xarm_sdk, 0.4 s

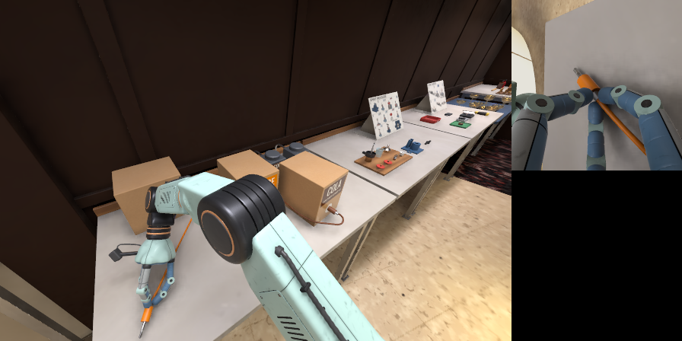R 372 329 24, -63 30 -71, 64 -31 -70, 7, tips 0 -13 145, 11 5 146, -9 4 146. Base. Camera 63 174 564, 76 -34 -55, -41 -91 0
arm.set_servo_cartesian([372.1, 329.2, 24.2, -135.4, -0.1, 64.5])
arm.set_gripper_position(44)
arm.move_thumb(0.0, -13.3, 145.5)
arm.move_index(10.8, 4.5, 145.9)
arm.move_middle(-9.2, 4.0, 146.3)
base.move(0.0, 0.0, 0.0)

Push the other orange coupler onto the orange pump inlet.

arm.set_servo_cartesian([372.2, 329.1, 67.9, -135.5, -0.1, 64.5])
arm.set_gripper_position(0)
arm.move_thumb(0.0, -10.4, 144.3)
arm.move_index(3.8, 2.6, 143.3)
arm.move_middle(-2.0, 1.6, 142.2)
